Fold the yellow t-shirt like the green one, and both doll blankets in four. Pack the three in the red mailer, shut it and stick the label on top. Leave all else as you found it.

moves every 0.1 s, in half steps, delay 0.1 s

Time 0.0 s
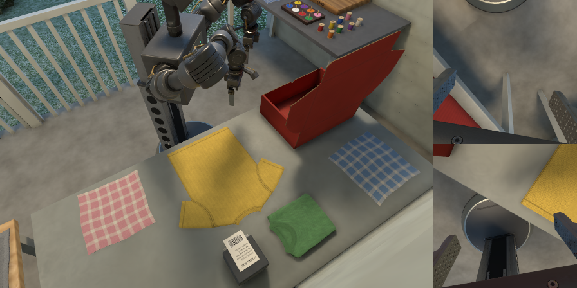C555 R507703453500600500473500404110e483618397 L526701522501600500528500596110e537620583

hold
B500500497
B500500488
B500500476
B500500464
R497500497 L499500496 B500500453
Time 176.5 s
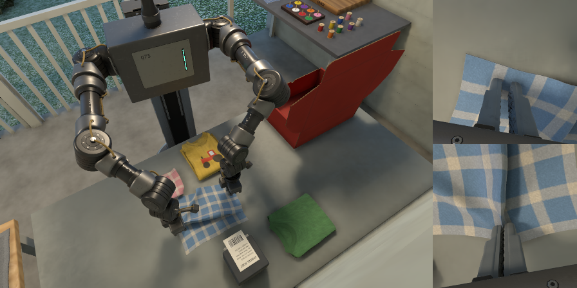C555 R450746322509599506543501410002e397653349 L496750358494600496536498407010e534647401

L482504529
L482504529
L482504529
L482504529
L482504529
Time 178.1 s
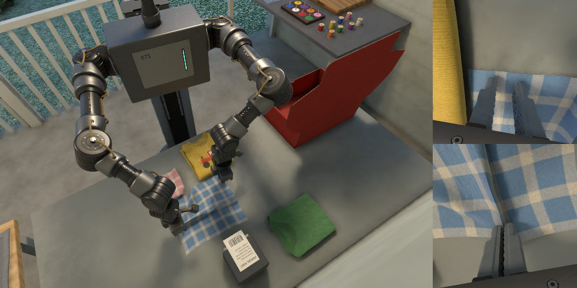C555 R450746322509599506543501410002e397653349 L489747370494600497536499407020e536645402

L519462475500494502509
L523466468499492502500
L526468463499492502508
L529474458501492504500
L530480454499492502505
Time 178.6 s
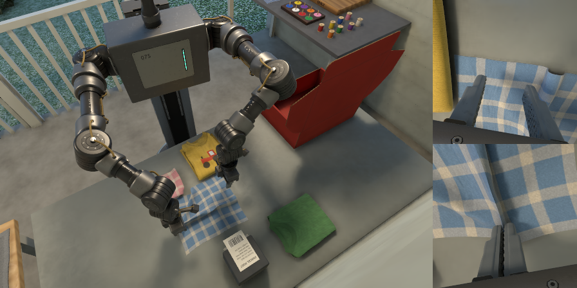C555 R450746322509599506543501410002e397653349 L494737363492600496541500409045e538639403

L529486458499492502500
L521492468e493490497
L512496483500496500500e493492497
hold
L500500500
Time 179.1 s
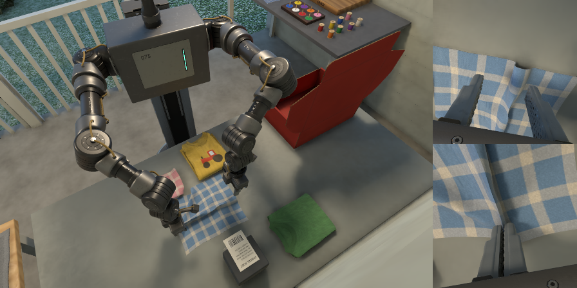C555 R450746322509599506543501410002e397653349 L500734354491599496546501411050e537637403

hold
R500500500
L500504498500500500504
L497512495
L496520491500500500513
L495530487
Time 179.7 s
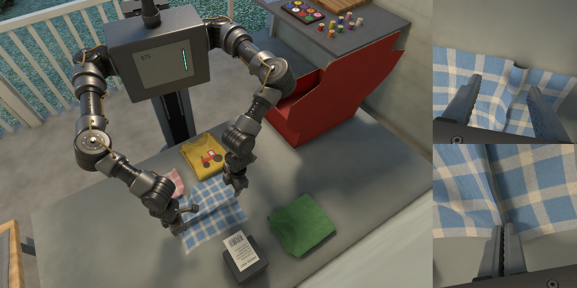C555 R450746322509599506543501410002e397653349 L500735354491600496546500411054e537638403

L494534485498498500507
L493538489
L495540495
L497540497
L498536499
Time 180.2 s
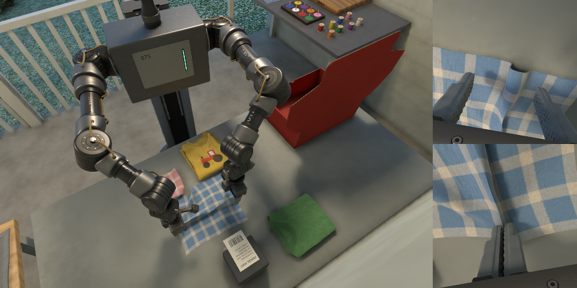C555 R450746322509599506543501410002e397653349 L498743351491599495547500412070e534644401

L500528498
L500518500
L500508500
hold
hold
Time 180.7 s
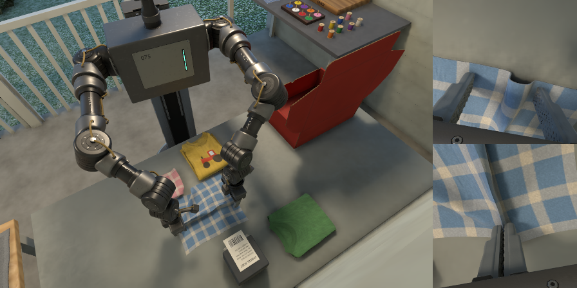C555 R450746322509599506543501410002e397653349 L498750350491599495547500412070e532649400

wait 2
L500504500
L500506500
L500508500
L500508500
hold
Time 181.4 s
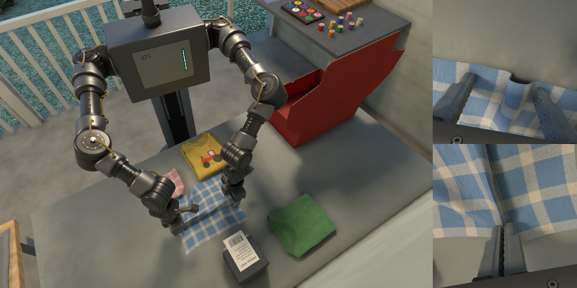C555 R450746322509599506543501410002e397653349 L498750350491599495547500412070e532650400

hold
hold
L498508500500500502492
hold
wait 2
L499506502500500500495
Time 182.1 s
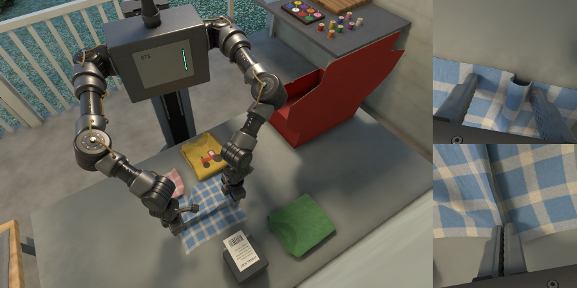C555 R450746322509599506543501410002e397653349 L498750350491599495547500412062e532650400

L498506500
hold
L498508500
L498508500500500500494
hold
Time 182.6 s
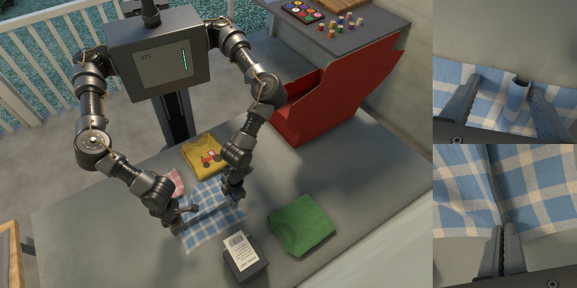C555 R450746322509599506543501410002e397653349 L498750350491599494547499412057e532650400

L498506500
hold
L498508500500500502494
hold
L498506500
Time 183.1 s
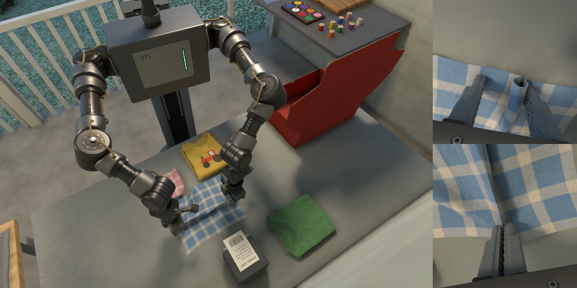C555 R450746322509599506543501410002e397653349 L497750350491599495547500412046e532650400

hold
L498508500500500500494
hold
L498508500
L498506500
L498506500500500500494
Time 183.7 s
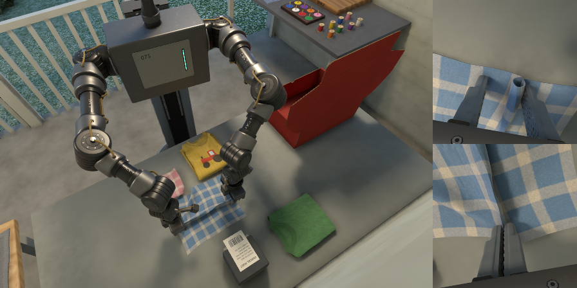C555 R450746322509599506543501410002e397653349 L497750350491599494547499412040e532650400

L498508499
hold
hold
L498506500500500502494
hold
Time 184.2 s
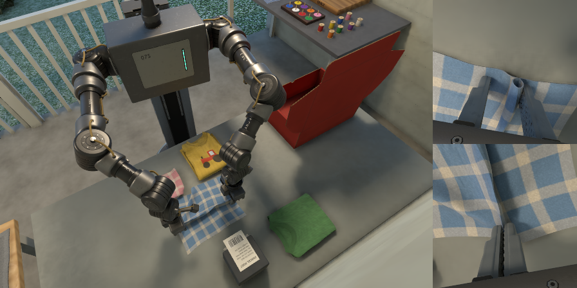C555 R450746322509599506543501410002e397653349 L497750350491599494547499412028e531650400

L498508500
hold
L498506500500500500494
hold
hold
L498508500
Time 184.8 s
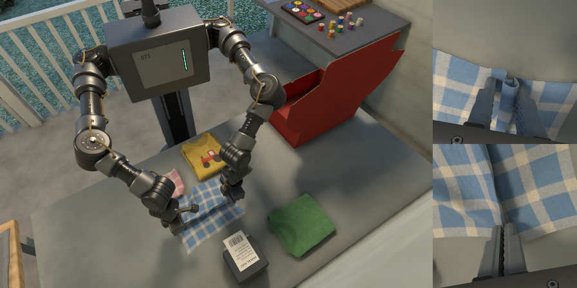C555 R450746322509599506543501410002e397653349 L497750350491599494547499412022e531650400

L498508500500500500494
L498506499
hold
L500508500
L500508500500500502494
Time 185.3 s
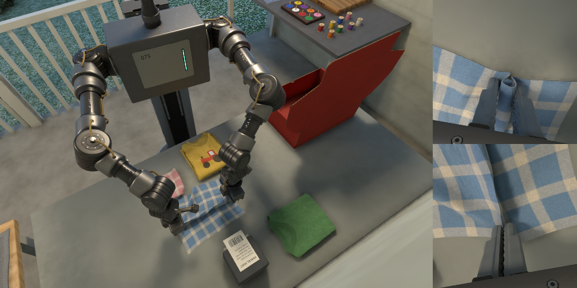C555 R450746322509599506543501410002e397653349 L497750350491599495547499412016e531650399

hold
L498506500
hold
L498508500500500500496
hold
L500506500
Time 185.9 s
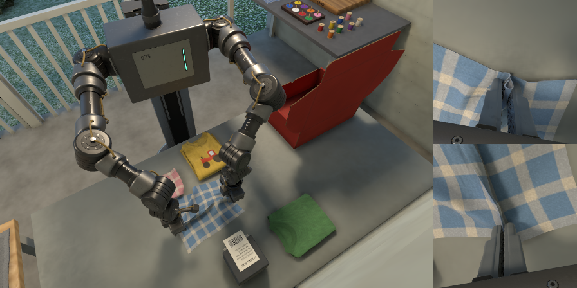C555 R450746322509599506543501410002e397653349 L496750350491599495547500412008e531650399

hold
hold
L498508499
hold
L498506500
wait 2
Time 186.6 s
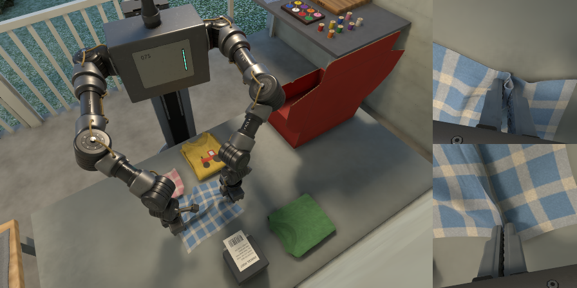C555 R450746322509599506543501410002e397653349 L496750350491599495547500412008e531650399

hold
hold
L498508500
hold
hold
L500506500
hold
hold
L498508500
hold
L498506500
hold
hold
hold
L500508500
hold
hold
L498506500
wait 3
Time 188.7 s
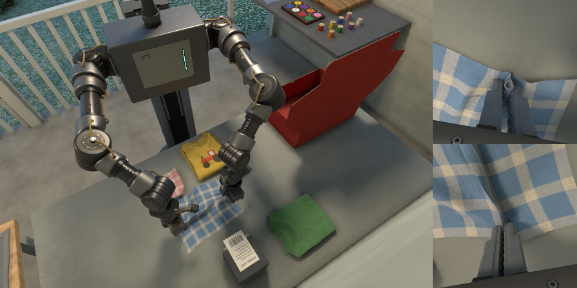C555 R450746322509599506543501410002e397653349 L496750349491599495547499412008e531650399

hold
hold
L500508500
hold
hold
L498506500
hold
hold
hold
hold
hold
L500508500
hold
hold
L498506500
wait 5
L500508500
hold
L498506500
hold
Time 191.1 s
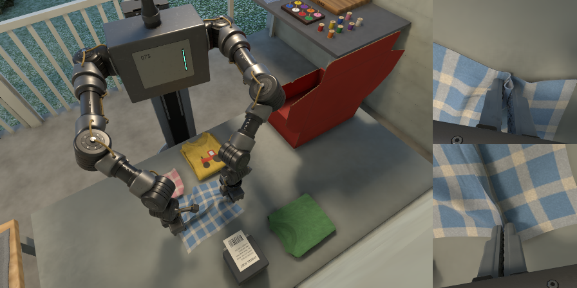C555 R450746322509599506543501410002e397653349 L496750349491599495547499412008e531650399

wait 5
R500486498498498500500 L500494500
R498472499498494500500 L502480501502498500500
R498450499498490500500 L504458501502496500500
R496440499498488500500 L503442503502494500500
R496430499498488500500 L503432503501494498500
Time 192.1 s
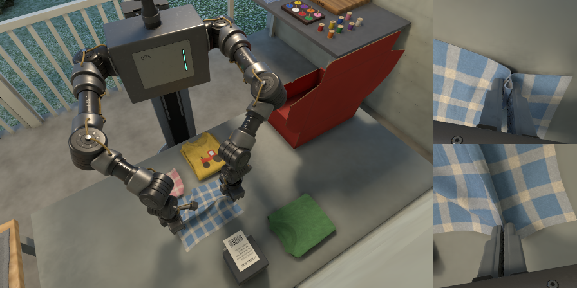C555 R450739321508600505547500412002e395650349 L497745350491600495549500413007e531648400

R494432499498490500500 L501434504501494498500
R492430500500492500500 L497430505500494500500
R490430500500492500500e486440501 L492428510e508446508
R486430503e486436503 L487424513500496500500
R483434508500494502500e481440505 L482428519502496500500
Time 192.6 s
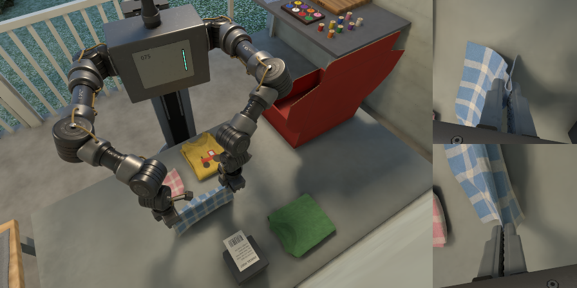C555 R448722321508600504553499416002e392637348 L496727351492600495553500415007e534636401

R479446509500494500500e478456503 L478442521502494500500
R479456509500492500500e476458503 L474454522502494500495
R474470510502492500500e474460504 L467468526500492500500
R468476514502490500500 L460474530500490500500
R506506499500502500500e506510499 L509506494500502500500
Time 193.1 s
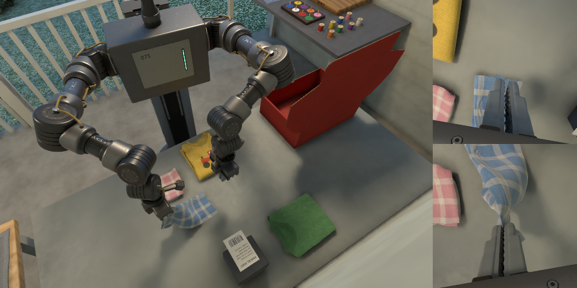C555 R442711323508600505558499419002e386625349 L490715357493600495558500418000e534626403

hold
hold
hold
hold
R497496503
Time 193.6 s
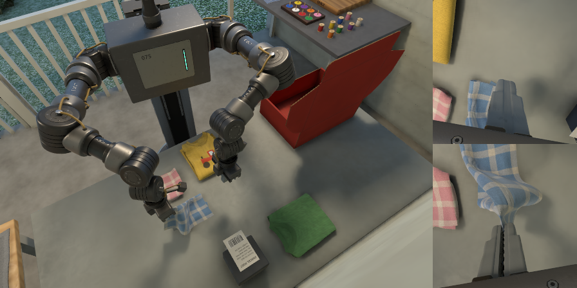C555 R445712323507600504557499418002e387626349 L492717355493600495556500417000e535627403

hold
hold
hold
hold
hold
